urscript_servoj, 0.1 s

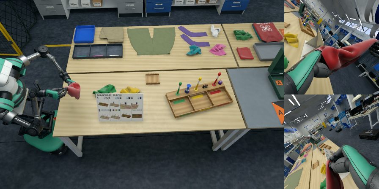R joints 59 26 -21 125 18 -93 105, 557 -123 459, 68 64 -36, 69 -72 3, 0, tips 14 46 123, 22 52 126, 3 46 125, -12 47 122, -28 49 110. L joints 84 50 -93 106 96 6 67, 541 -27 271, -4 -99 -12, -100 5 -5, 0, tips 13 -46 123, 22 -50 126, 4 -50 126, -12 -47 122, -27 -49 110. Torso joints 259. Base. Camera 1069 -1027 1725, 5 53 -84, 100 -9 0
servoj([1.0247, 0.4500, -0.3591, 2.1880, 0.3185, -1.6149, 1.8350]) # right
rq_move(255) # right
set_thumb([0.014, 0.046, 0.123]) # right
set_index([0.022, 0.052, 0.126]) # right
set_middle([0.003, 0.046, 0.125]) # right
set_ring([-0.012, 0.047, 0.122]) # right
set_little([-0.028, 0.049, 0.110]) # right
servoj([1.4674, 0.8813, -1.6147, 1.8577, 1.6676, 0.0975, 1.1737]) # left
rq_move(255) # left
set_thumb([0.013, -0.046, 0.123]) # left
set_index([0.022, -0.050, 0.126]) # left
set_middle([0.004, -0.050, 0.126]) # left
set_ring([-0.012, -0.047, 0.122]) # left
set_little([-0.027, -0.049, 0.110]) # left
set_torso([0.259])
set_base([0.000, 0.000, 0.0000])

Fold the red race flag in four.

servoj([1.0277, 0.4984, -0.2950, 2.1665, 0.4870, -1.6223, 1.7039]) # right
set_thumb([0.020, 0.077, 0.104]) # right
set_index([0.019, 0.028, 0.114]) # right
set_middle([0.005, 0.037, 0.119]) # right
set_ring([-0.012, 0.048, 0.122]) # right
set_little([-0.027, 0.049, 0.110]) # right
servoj([1.4720, 0.9031, -1.5529, 1.8729, 1.5862, -0.0583, 1.2228]) # left
set_thumb([0.020, -0.080, 0.104]) # left
set_index([0.018, -0.028, 0.115]) # left
set_middle([0.005, -0.038, 0.120]) # left
set_little([-0.027, -0.050, 0.110]) # left
